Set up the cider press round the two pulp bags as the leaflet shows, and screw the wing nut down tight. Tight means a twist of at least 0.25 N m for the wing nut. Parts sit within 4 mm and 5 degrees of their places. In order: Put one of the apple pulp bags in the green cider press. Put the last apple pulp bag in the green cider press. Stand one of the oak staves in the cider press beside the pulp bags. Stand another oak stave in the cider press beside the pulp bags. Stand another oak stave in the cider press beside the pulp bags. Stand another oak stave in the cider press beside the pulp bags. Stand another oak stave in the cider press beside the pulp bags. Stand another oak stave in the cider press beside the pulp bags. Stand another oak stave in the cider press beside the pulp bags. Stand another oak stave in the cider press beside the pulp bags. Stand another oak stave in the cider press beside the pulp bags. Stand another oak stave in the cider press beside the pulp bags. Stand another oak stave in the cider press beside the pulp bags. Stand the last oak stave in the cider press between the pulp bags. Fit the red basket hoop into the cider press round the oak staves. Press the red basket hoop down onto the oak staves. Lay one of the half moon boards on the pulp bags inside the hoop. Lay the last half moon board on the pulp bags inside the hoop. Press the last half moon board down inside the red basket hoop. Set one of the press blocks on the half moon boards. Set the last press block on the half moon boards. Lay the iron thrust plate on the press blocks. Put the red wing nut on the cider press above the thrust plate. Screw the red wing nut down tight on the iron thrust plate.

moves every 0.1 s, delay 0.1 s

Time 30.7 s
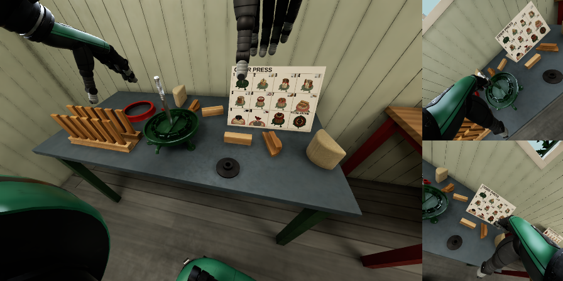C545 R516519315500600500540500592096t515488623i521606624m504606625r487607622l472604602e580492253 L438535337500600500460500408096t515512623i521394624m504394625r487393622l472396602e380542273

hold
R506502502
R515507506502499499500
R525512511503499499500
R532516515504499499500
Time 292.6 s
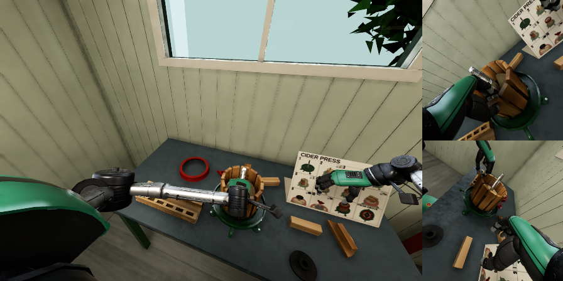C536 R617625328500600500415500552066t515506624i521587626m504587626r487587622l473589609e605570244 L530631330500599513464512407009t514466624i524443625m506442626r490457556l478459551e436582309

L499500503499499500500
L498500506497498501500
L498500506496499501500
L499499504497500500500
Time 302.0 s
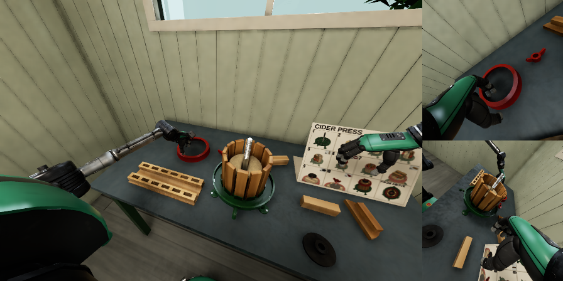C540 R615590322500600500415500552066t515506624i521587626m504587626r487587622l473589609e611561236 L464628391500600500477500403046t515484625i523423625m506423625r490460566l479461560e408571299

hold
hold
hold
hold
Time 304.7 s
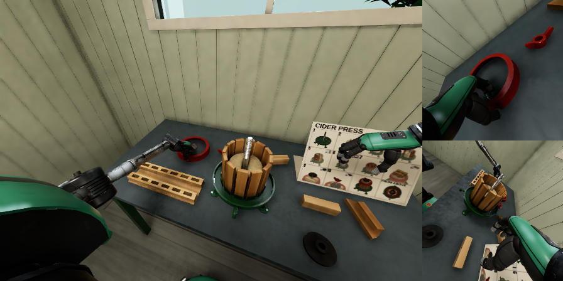C540 R615590322500600500415500552066t515506624i521587626m504587626r487587622l473589609e611561236 L464650398500600500477500403028t515475625i523433625m506431625r490460566l479461560e421580301

Lt500495499i500505500m500504500
Lt499496500i500505500m500504500
Li500505500m500504500
Lt500497500i500505500m500504500
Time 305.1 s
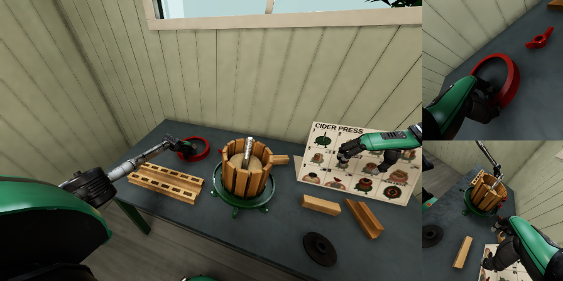C540 R615590322500600500415500552066t515506624i521587626m504587626r487587622l473589609e611561236 L464650398500600500477500403017t515469624i523439625m506436625r490460566l479461560e421580301

Lt500496500m500504500
Lt500495500i500500499m500504500
Lt500501500m500504500
Lm500505500
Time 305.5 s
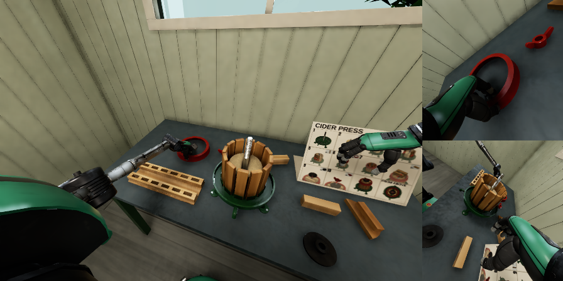C540 R615590322500600500415500552066t515506624i521587626m504587626r487587622l473589609e611561236 L464650398500600500477500403011t515467625i524441626m506440625r490460566l479461560e421580301

L500500500t502484495i499509498m500506497r500500499l500500499
Lt504469487i497516495m499512493r500500497l500500497
Lt506459478i496521491m499517489l501500497
Lt505463479i496521490r500500497
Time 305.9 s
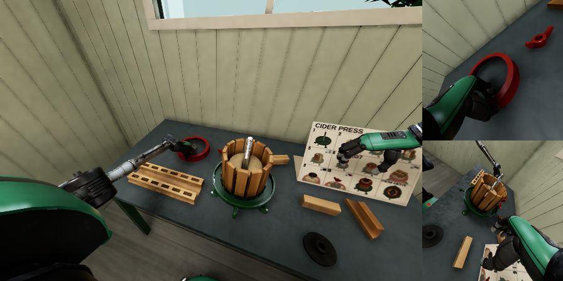C540 R615590322500600500415500552066t515506624i521587626m504587626r487587622l473589609e611561236 L464651397500600500477500403005t515463624i524442625m506444624r490460565l478461558e421580301

Lt506467482i496523489m500515491r500500497l501499498
Ll501499498
Li499524489r500500497l500500498
L501495501t505469483i498524489m497514492l500500498
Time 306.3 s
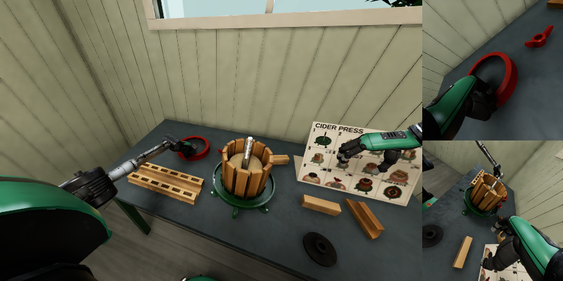C540 R615590322500600500415500552066t515506624i521587626m504587626r487587622l473589609e611561236 L464651397499600499477499403000t515459622i521442625m508446623r490460561l479460555e421580301

Lr500499497l500500498
Li494522490l500499498
hold
Lt507468482i494520490r500499498l500499499
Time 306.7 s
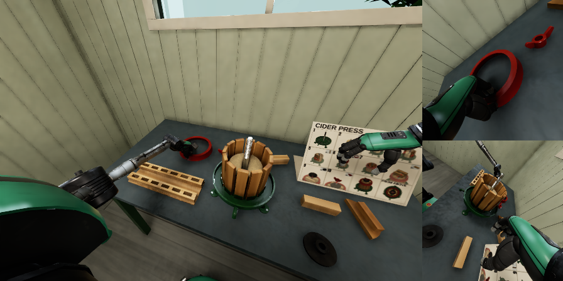C540 R615590322500600500415500552066t515506624i521587626m504587626r487587622l473589609e611561236 L464650398499600499477499403000t513459622i525444625m509445623r490459558l479460553e422580301

hold
L500495500
L500491500
L500486500t509467482m496515491r500499499l500499499
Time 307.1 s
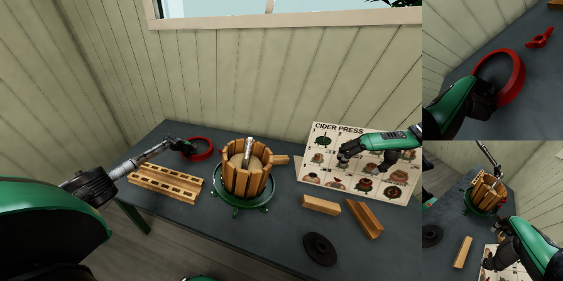C540 R615590322500600500415500552066t515506624i521587626m504587626r487587622l473589609e611561236 L464650398499600499477499403000t513459622i526445624m509445623r490458556l478459552e421580301

L500482500
L499479500502500499500t512468482
L499477500
L501478499t516467482i493520490m504515492
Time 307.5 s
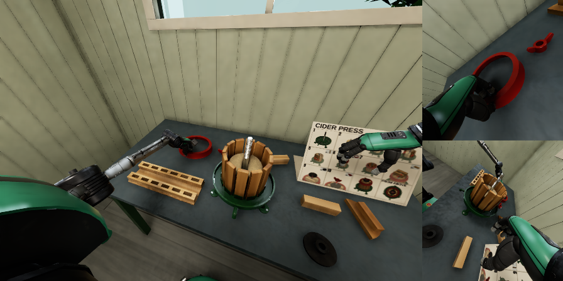C540 R615590322500600500415500552066t515506624i521587626m504587626r487587622l473589609e611561236 L464644398499600499477499403000t509459622i526445624m501444623r490457556l478458551e419578301

L501480500
R500500499 L500485500
hold
hold
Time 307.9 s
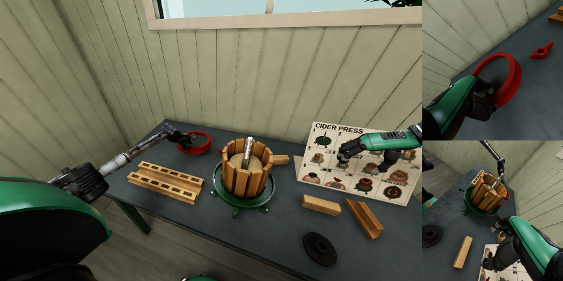C540 R615590322500600500415500552066t515506624i521587626m504587626r487587622l473589609e611561236 L464636398499600499477499403000t511460622i524444624m501445623r490457556l478458551e416576301

Li496522489
L500498500502500499500
L500495500
L500487498502501499500
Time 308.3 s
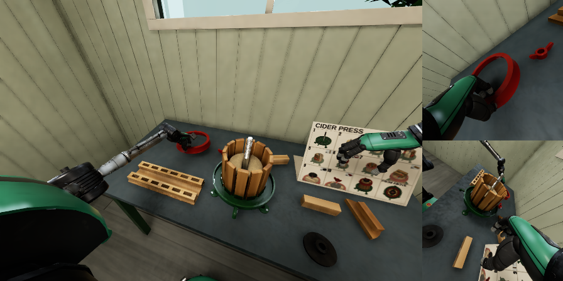C540 R615590322500600500415500552066t515506624i521587626m504587626r487587622l473589609e611561236 L464636398500600499477499403000t512460622i522444624m501446623r490457556l478458551e416576301

L500477497502502499500
L500470497502503500500
L501465496502504500500i497524488m504512493
L502464495502504499500
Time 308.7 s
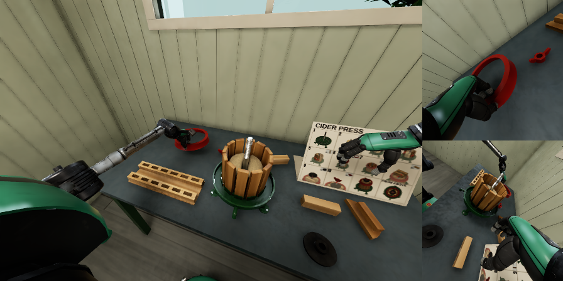C540 R615590322500600500415500552066t515506624i521587626m504587626r487587622l473589609e611561236 L464629397500600499475499403000t515460623i522443625m501447623r490457556l478458551e413574301

L503465493502505499500t508466481m501511494
L505466491502506500500t505466481m497510494
L507466490502507500500
L509466489501508499500
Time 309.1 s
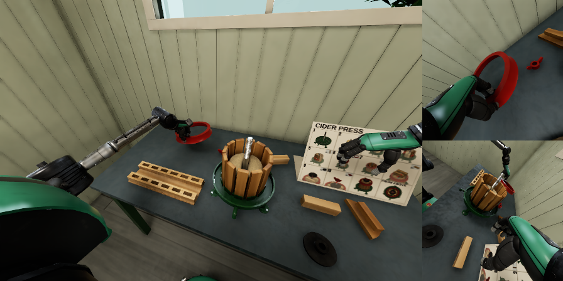C540 R615590322500600500415500552066t515506624i521587626m504587626r487587622l473589609e611561236 L465614394500600500467500405000t516460623i524444624m506446624r490457556l478458551e409569301

L511466488501509499500
L511467487501509500500
L511468487502510500500e496488503
L511469487502510499500
